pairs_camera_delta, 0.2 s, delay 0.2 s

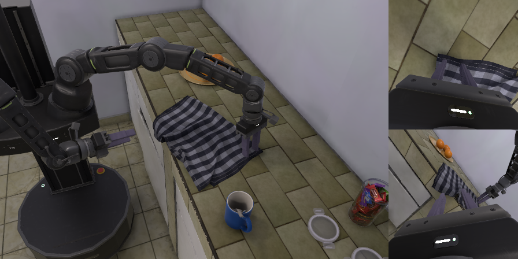R -238 23 1129, 75 -24 61, 49 -42 -76, 46. L 209 77 1156, 7 79 61, -78 43 -46, 40. Camera 879, 2 -72 -70

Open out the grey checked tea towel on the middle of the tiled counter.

R: position x=-1 y=-1 z=+0 rotation rx=+0.0 ry=+0.0 rz=-0.1 | L: position x=+0 y=+5 z=+6 rotation rx=-0.1 ry=+0.1 rz=-0.1
